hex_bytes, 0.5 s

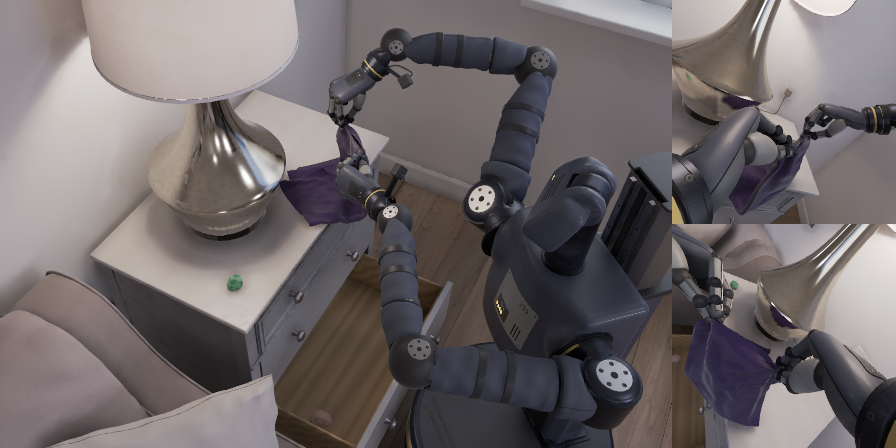R 25 1099 1284, -14 99 -5, -92 -15 -36, 0, tips 18 42 124, 25 52 126, 6 46 124, -10 43 56, -22 42 51. L 59 1089 1156, 16 26 95, 97 13 -19, 0, tips 14 -41 126, 25 -48 125, 6 -51 127, -10 -43 56, -22 -42 51. Camera 2007, 1 75 66, 100 -1 0

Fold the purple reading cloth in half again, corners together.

7BFA3CA317208057F9FFF80080080080080080080080080080080080080080080059F62D7908145B09A0FFF800800800800800800800800800800800800800800800
